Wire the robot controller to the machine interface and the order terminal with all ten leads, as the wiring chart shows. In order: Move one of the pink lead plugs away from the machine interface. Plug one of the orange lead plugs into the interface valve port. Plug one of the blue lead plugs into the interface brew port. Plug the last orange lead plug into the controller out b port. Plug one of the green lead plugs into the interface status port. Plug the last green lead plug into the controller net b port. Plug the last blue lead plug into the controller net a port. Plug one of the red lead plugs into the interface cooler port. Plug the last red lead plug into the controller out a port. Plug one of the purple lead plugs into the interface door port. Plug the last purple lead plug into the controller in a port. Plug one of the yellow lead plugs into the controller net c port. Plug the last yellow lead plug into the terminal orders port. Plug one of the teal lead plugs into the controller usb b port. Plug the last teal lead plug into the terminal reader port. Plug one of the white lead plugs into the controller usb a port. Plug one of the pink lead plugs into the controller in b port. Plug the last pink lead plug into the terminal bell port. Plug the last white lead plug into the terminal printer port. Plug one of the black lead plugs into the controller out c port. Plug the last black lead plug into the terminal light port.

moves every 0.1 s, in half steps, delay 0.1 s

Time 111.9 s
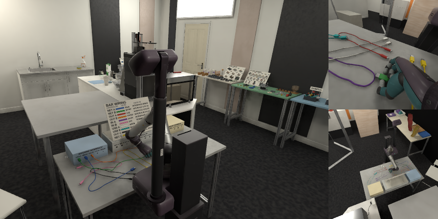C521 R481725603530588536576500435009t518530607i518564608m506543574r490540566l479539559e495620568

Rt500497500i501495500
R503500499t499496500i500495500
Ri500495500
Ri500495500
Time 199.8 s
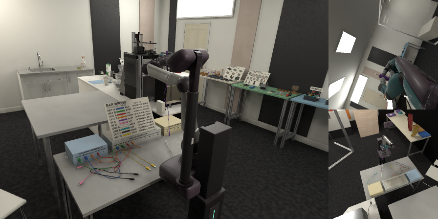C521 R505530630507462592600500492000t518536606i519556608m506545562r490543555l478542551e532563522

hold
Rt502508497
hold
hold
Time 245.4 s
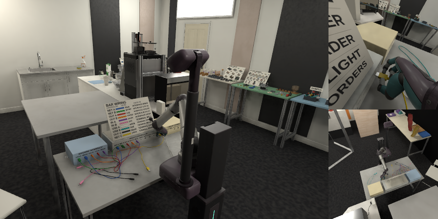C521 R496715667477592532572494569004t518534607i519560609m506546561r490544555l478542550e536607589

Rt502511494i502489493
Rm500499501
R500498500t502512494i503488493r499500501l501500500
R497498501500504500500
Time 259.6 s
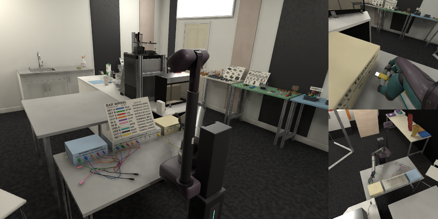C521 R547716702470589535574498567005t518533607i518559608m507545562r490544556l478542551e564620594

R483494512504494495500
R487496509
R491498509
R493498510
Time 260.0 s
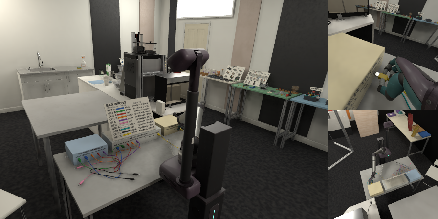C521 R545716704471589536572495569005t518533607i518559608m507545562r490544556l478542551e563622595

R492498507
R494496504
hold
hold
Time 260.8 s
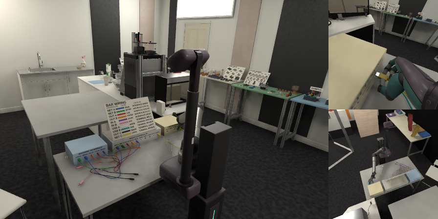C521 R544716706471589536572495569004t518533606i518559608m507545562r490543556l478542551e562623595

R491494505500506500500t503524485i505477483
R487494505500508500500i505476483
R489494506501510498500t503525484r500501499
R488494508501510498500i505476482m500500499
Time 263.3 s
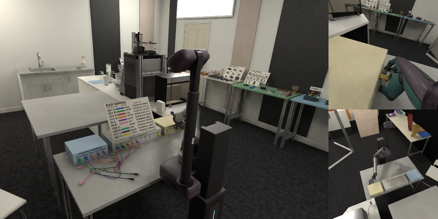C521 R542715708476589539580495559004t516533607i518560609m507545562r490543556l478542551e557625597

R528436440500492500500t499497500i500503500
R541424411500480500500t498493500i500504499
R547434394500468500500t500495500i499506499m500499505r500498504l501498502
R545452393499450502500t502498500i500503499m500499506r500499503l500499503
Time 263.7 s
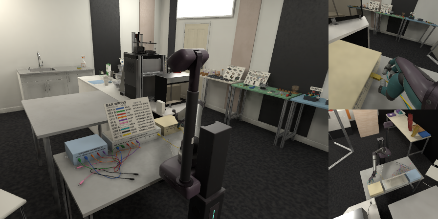C521 R547705698473589538575495566010t515530607i518563609m507545562r490543556l478542551e565607588

R534468399497438501500i500501499m500501507r500498507l501498506
R524484414497430501500m500500506r500500504l500499504
R516494428497426501500m500500505r500499503
R513502440498426504500m500499504r500500502l500500502
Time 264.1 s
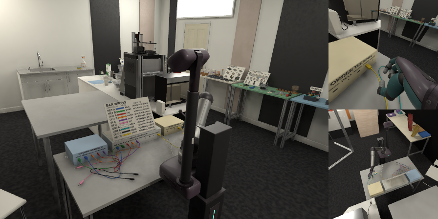C521 R552699681461589525547495588011t517529607i518565608m507544571r490541562l478539557e573596577

R507504446497426503500r500500502
R509506451497426501500r500500502
R510510454497426501500r500500502l501500502
R509514456497426501500
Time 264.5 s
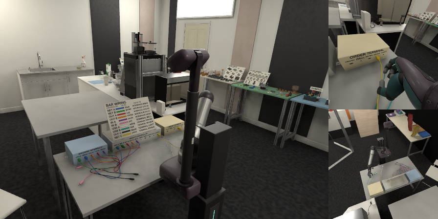C521 R553700671454589504503497600011t517529607i518565608m507544574r490541564l478539558e574597577

R506516454497426501500r500499501
R504518453497428501500r500499501
R503522451497428501500
R504530449497428501500
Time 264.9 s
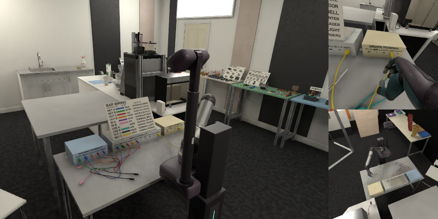C521 R555703662457589482459498591011t517529607i518565608m507544574r490540566l479539560e578605581

R504538449498430499500
R504544449498436499500
R502546453498444499500
R503542460500458500500
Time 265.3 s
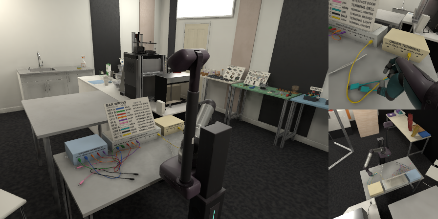C521 R556710653469588465425499566011t517529607i518565608m507544574r490540566l479539560e580615586

R503534470500472500500
R500520480500484500500
hold
hold
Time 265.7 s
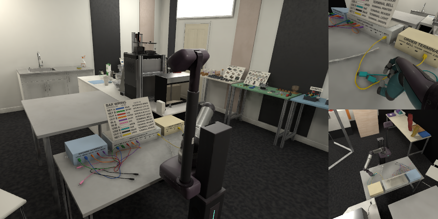C521 R557716648475588460415500552011t517529607i518565608m507544574r490540566l479539560e580620588

hold
R493498490500496500500
R486500478500490500500
R475500464500482500500
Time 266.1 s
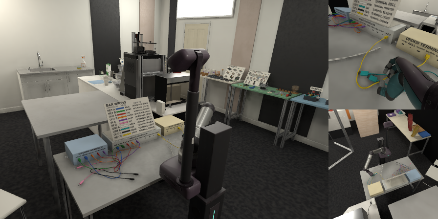C521 R556716646476588460413500550011t517529607i518565608m507544574r490540566l479539560e579619588

R471500453500476500500
R467502447500474500500
R465502446500472500500
R465506446500472500500
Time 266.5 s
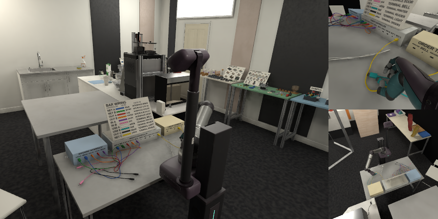C521 R551717638483588457407500536011t517529607i518565608m507544574r490540566l479539560e577616588

R467514452500474500500
R478528468
R488538483500492500500
R497536492
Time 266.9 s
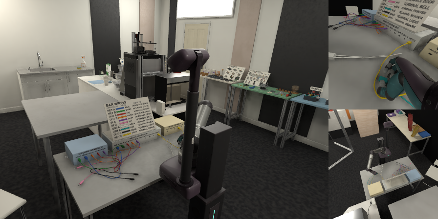C521 R546721632488588455403500525011t517529607i518565608m507544574r490540566l479539560e575616589

R503526495
R503512497
hold
hold
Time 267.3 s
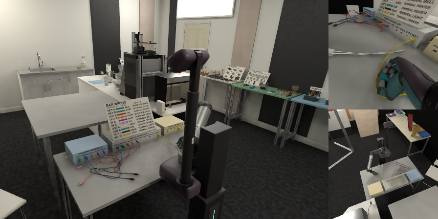C521 R547725631488588455403500525011t517529607i518565608m507544574r490540566l479539560e576619589

R499500497
hold
Rm499500501
hold
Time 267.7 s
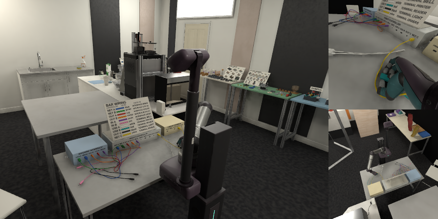C521 R547725632488588455403500525011t517529607i518565608m506544573r490540566l479539560e576619589

Rt500505500i500495500
Rm500500501
Ri500495500
Ri500499500
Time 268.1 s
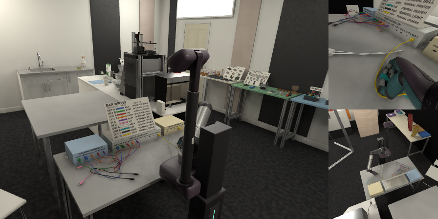C521 R547725632488588455403500525005t517533607i518562608m506543574r490540566l479539560e576619589

Rt501499499i501497499
Rt501505496i501492495m500500498r500500497l500500498
Rt502511494i503487493m500500497
Rt501513494i502487493r500500497l501500497
Rt501514493i502486493m500500497r500500497l501501497
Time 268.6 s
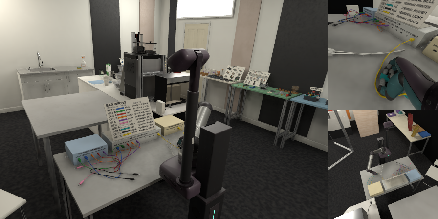C521 R547725631488588455403500525004t518533606i519560607m506543571r490540564l479539558e576619590

Rt501513494i502487494m500500497r500500497
R501500498t501508496i502491496m500500497r500500497l500500498
Rt500506497i501493497m500500497r500500497l500500498
Rm500500497l500500498
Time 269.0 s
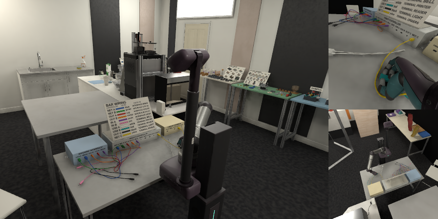C521 R547725631488588455403500525003t518533606i519560608m506543568r490540560l479540555e576619590

Rt500507497i501492496m500500497r500501497l500501498
Rt501509496i502490495m500500497l500501498
Rt501511495i502489494m500501498l500501498
Rt501513493i503487492r500501499
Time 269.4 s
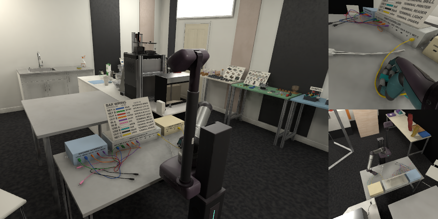C521 R547725631488588455403500525004t518533606i518560608m506544564r490541557l478541552e576619590

R499496497t501514493i503486492m500501499l500501499
R499492497t501513493i502487492r499501499
R498484499t500509496i498490495m500501499r499501499
R498478504t501507497i498493496
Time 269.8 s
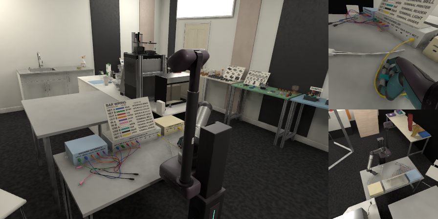C521 R547724632488588455403500525004t517533606i519560608m506545563r490542556l478542551e576618589

R499472506r500501499
R498470508
R498472508i501492496
R499478506
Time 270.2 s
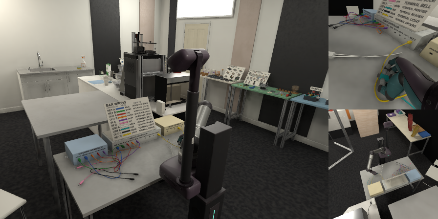C521 R546719633488588455403500525004t518533606i519560608m506545562r490543556l478542551e575616589

hold
R500494500
hold
hold
R486492502493500501500
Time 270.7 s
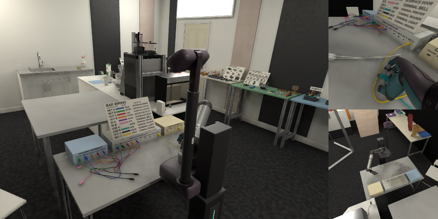C521 R546718634488588455403500525004t518533606i519559609m506545562r490543556l478542551e575615588

R471486506485504504500
R447478511479514508500e474512514
R426470512476528509500
R412466510478544510500
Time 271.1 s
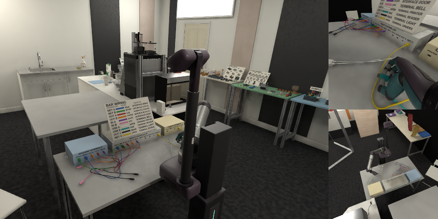C521 R540715635483583447404500530004t518533606i519560609m506545562r490543556l478542551e571617591

R404466506481558509500
R412472504488566508500i501491495
R421474503493570506500t501509496i502490495
R430478503496572505500t501511495i502489494
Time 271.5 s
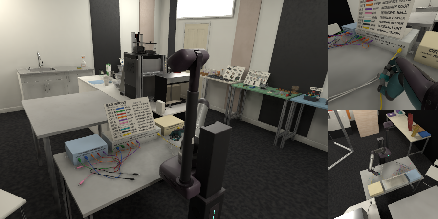C521 R523710637461576448420500560005t518533606i518559608m506545562r490543556l478542551e570609587

R432480504497572503500t501512494i502487493
R435482503499572502500t501514493i502486492
R440484501500570500500t501515492i503485491
R453488496501556498500e527478471
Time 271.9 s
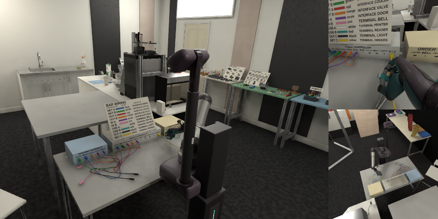C521 R509706639440574469454500589004t517533607i518559609m506545562r490543556l478542551e573600580

R467494496501542498500e536498479
R474496499501532498500t502513493i501487492e546514486
R477496498500528500500t501509496i500491495r500501500
R478496496498526499500t501507497i500493496
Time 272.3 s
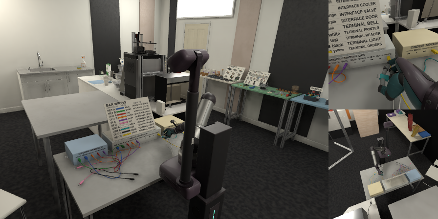C521 R503705640435575486479500598004t517533606i519559609m506545562r490543556l478542551e580601577

R474498495498528499500
R468496498499536497500
R463494503502542496500
R468490507502542496500t502509495i502490494
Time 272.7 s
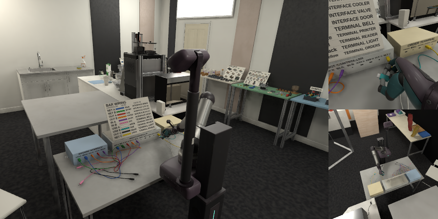C521 R497705639434575497498502600004t517533607i518559609m506545562r490543556l478542551e563593578

R477490507502534496500t502511494i502489493
R482492505501528498500t501512494i502487493e398476486
R484498501501524498500t501514493i502486492e396482483
R485500500501522498500t501510495i502489494e365486473
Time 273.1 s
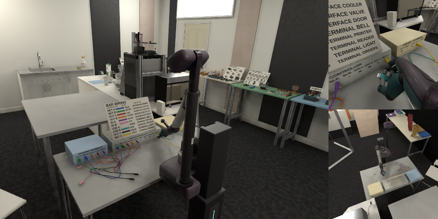C521 R493704641436576511518502598005t517533607i518559609m506545562r490543556l478542551e542587575

R485500500499522497500t501511494e334492458
R482496501501522498500t502513493i503487492e317504444
R481496502501524498500t502515492i503485491e308522429
R483496503499526497500e313540418
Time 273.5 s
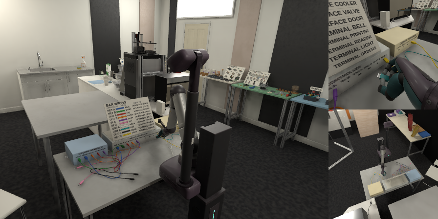C521 R490705642439577519531502595004t517533606i520559609m506545562r490543556l478542551e513588566

R482496505499526497500e327554411
R481496507500526496500e352562414
R482500505500526496500e380562422
R481506509498534495500e397564423
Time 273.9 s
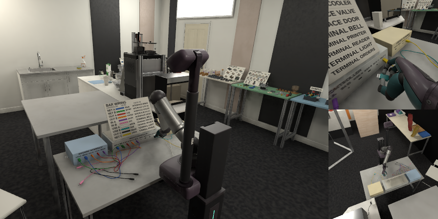C521 R487705643444578527546502589004t517533606i520559609m506545562r490543556l478542551e486597551

R478516514493546490500e410568428
R474526519491554487500
R474536523488552483500
R480540524485542484500e493526521
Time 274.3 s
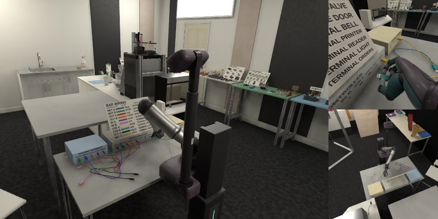C521 R483708646457582538568502573004t517533606i520559609m506545562r490543556l478542551e474607542

R486540520484526486500t502514493i500486492e515510544
R493528515487514490500t502509495i500490494e521500545
R497516507t501507497i497493496e513500528
Rt502507496i494493495
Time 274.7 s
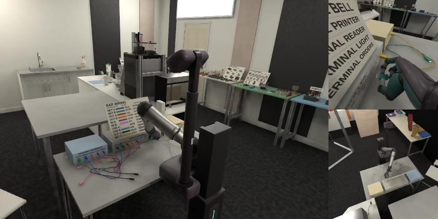C521 R481715649470588536579502561004t517533607i524559609m506545562r490543556l478542551e476608548

Ri498493496
hold
hold
hold
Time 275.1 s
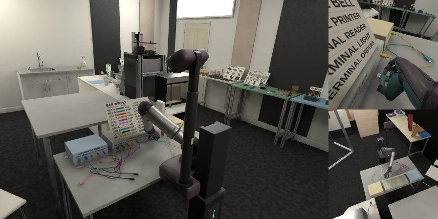C521 R481715649471589536579502561005t518533607i518559609m506545562r490543556l478542551e476608549

hold
R504500502
hold
hold
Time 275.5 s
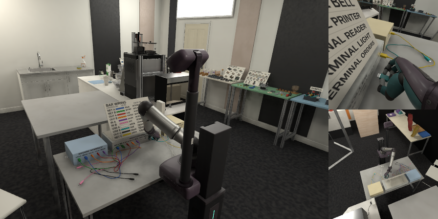C521 R481715650471589536579502561004t518533606i518559609m506545562r490543556l478542551e476609549

hold
hold
hold
R499498502502498492500
R495500506502496486500
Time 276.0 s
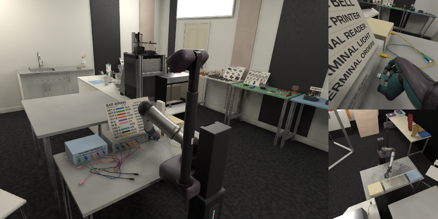C521 R481715650472589536579501561004t518533606i518559608m506545562r490543556l478542551e476609549

R490500513503496484500e494516504
R490500517502496486500
R492498516
R494498513
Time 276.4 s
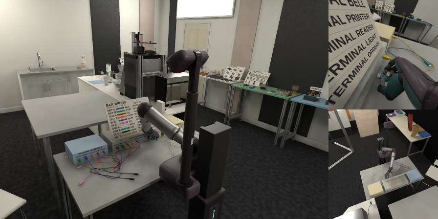C521 R479716652479591536577493563005t518533606i518559609m506545562r490543556l478542551e475611550

R493498510e509498518
R493498510e511498518
R495498506e508498512
Re502502505
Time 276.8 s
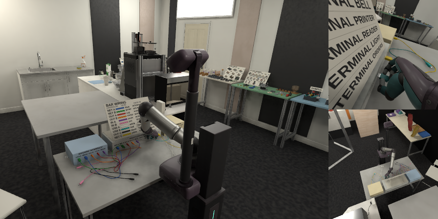C521 R478715654479591536577492563005t518533606i518560609m506545562r490543556l478542551e476611552

R499498502500500500500t501508496i502491495
Rt501510495i502489494
Rt501512494i503488493
Rt501513493i503487492
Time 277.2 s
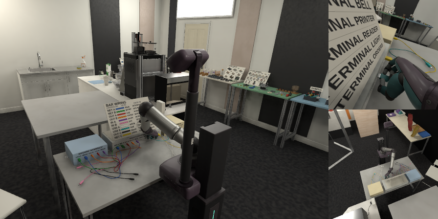C521 R478715654479591536577492563004t518533606i518560609m506545562r490543556l478542551e476611552

R499500502t502517491i503483489m500500501
R495500502500504500500t503523486i503477484
R489500504500510500500t503524485i502477483e507502514
R489500506500512500500e509502518
